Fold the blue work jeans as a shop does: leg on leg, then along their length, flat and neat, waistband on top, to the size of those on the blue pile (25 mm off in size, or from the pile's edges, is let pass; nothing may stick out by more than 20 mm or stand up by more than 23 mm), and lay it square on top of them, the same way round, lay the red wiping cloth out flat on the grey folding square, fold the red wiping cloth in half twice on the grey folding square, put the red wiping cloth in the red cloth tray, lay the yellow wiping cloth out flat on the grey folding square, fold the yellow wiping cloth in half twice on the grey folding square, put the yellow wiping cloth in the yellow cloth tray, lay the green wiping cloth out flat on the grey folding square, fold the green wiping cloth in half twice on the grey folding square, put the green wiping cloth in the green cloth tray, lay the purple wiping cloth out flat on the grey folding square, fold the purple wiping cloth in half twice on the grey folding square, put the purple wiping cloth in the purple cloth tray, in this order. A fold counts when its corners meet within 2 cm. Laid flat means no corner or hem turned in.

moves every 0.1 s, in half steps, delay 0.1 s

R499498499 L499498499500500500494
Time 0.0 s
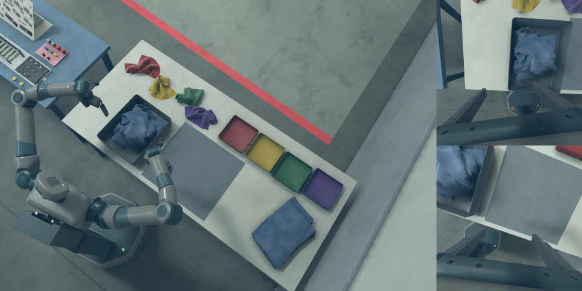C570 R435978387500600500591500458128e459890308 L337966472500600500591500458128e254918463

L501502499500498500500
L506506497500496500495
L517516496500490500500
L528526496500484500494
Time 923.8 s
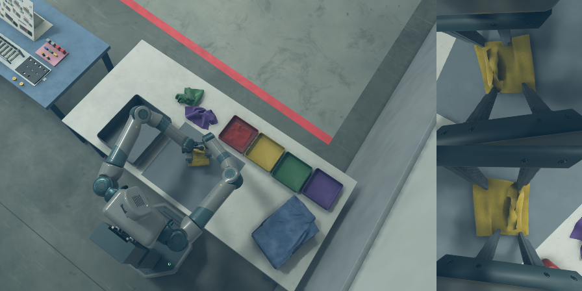C570 R507999435501600501506499600049e537941364 L475999427501600503507503400070e408929449

hold
L499500499
L499500499500500500505
hold
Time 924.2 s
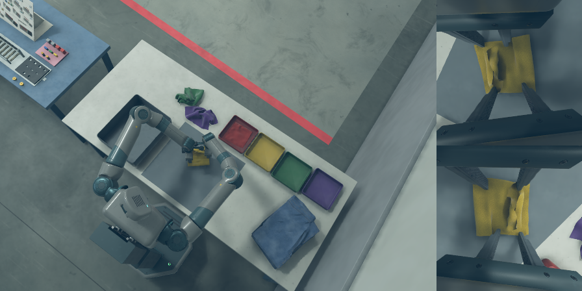C570 R507999435501600501506499600049e537941364 L475999427501600502507502400070e408929449

L499500501500500500505
L499500504
L499500507500500500505
L498500509
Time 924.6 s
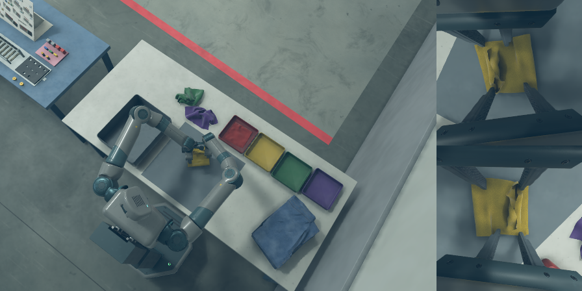C570 R507999435501600501506499600049e537941364 L475999428501600502507502400086e408929449

L498500509500500500505
L498500509
L498500509500500500505
L499500510
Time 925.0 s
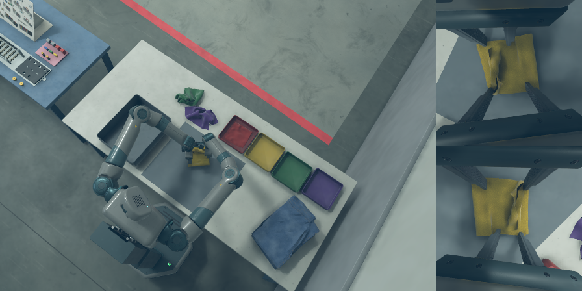C570 R507999435501600501506499600049e537941364 L475999429501600501507501400096e407930450

L500500508500500500505
L502500507
L499500504
hold
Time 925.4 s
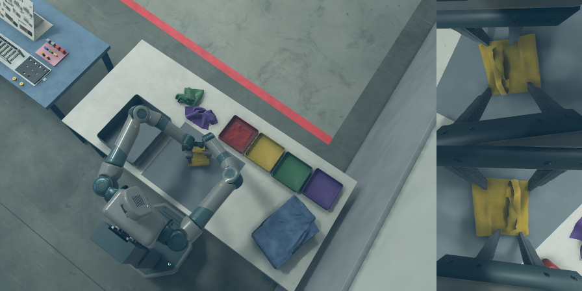C570 R507999435501600501506499600049e537941364 L475999431501600501507501400101e406930450

hold
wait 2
R499490499 L501496499503500500500
R499478499501500501500 L501490499504500498500e499504501
R499466499502498504500 L500486497508502497500e494506503
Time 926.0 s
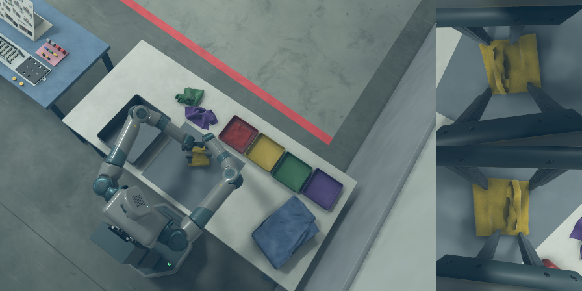C570 R507999435501600501506499600049e537941364 L475999431501600501507501400101e406930450

R498462496502496507490 L499484499508500497500
R492470490501494511492 L497488500
R484482482501494517493 L499492504504500498500
R469490472498490523500 L498496509503500497500
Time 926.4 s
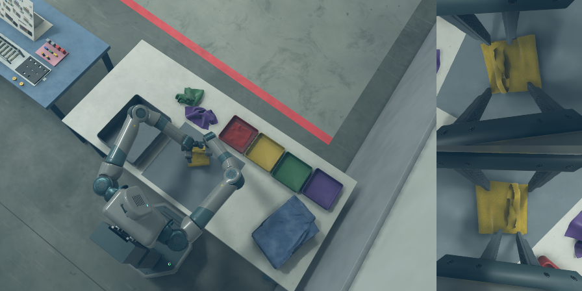C570 R507999435498600502504499600040e539938362 L475999431503600505507504400101e405930451

R456494462498490528493 L498498514
R448496456497488530500 L496498516
R445498453497488530491e530532470 L497498519
R453500460498490526500 L497498519
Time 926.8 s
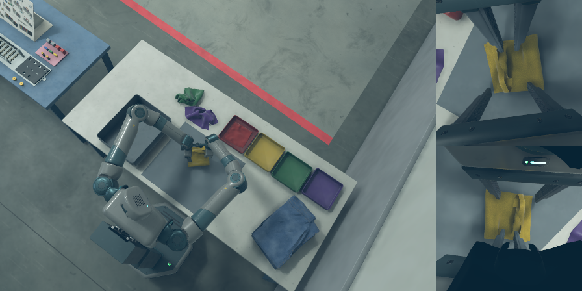C570 R501999430485599500499500600025e544941357 L475999433504600506507505400101e404930451

R462502468498492520500 L497498519
R474506479 L497498519
R487508488499498507500 L497498519
R494512495 L497498519
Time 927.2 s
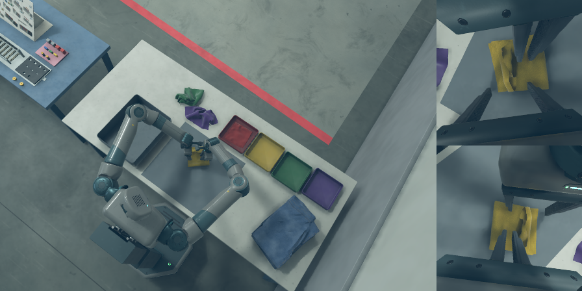C570 R495999425474596498494500600016e547944354 L474999436504600506507505400101e402930452

R497516497 L497500519
R497520497 L496500516
R498522496 L498498514
R500520497 L498498511501500499500
